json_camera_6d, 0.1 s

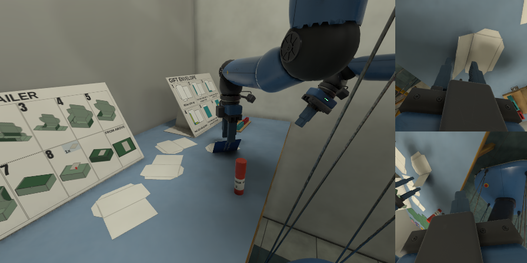R 378 -32 663, -53 80 27, 84 48 23, 0. L 113 18 654, 2 94 35, -23 -34 91, 37. Base. Camera 321, -2 -94 -35
{"right": {"position": [0.378, -0.032, 0.663], "rotation": [-0.052, -0.349, 0.936, 0.845, 0.484, 0.228], "gripper": 0.000}, "left": {"position": [0.113, 0.018, 0.654], "rotation": [-0.974, 0.098, -0.205, -0.226, -0.340, 0.913], "gripper": 0.037}, "base": [0.000, 0.000, 0.000]}

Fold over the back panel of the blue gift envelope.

{"right": {"position": [0.378, -0.032, 0.663], "rotation": [-0.052, -0.348, 0.936, 0.845, 0.484, 0.228], "gripper": 0.001}, "left": {"position": [0.113, 0.032, 0.657], "rotation": [-0.974, 0.098, -0.205, -0.227, -0.340, 0.913], "gripper": 0.076}, "base": [0.000, 0.000, 0.000]}
